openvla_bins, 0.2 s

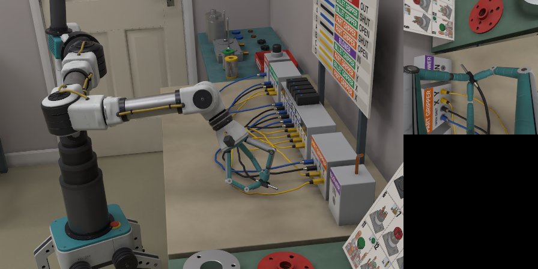R 173 143 1448, 57 82 6, -64 40 66, 12, tips 0 -10 166, 11 8 166, -12 6 167. Base. Camera 877, -6 -89 -45

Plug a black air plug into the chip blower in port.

141 132 127 125 104 115 0 128 128 128 129 128 129 128 128 128 128 128 128
